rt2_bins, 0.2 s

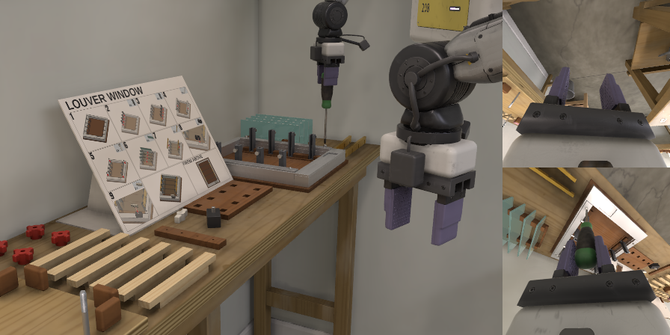R 155 -556 238, 0 -1 -100, -21 98 -1, 29. L 266 401 200, 0 1 -100, -57 82 0, 52. Base. Camera 527 1003 453, -10 -95 -28, -99 10 0

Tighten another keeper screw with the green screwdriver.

0 128 128 127 128 128 128 254 128 128 128 128 128 128 115 128 128 128
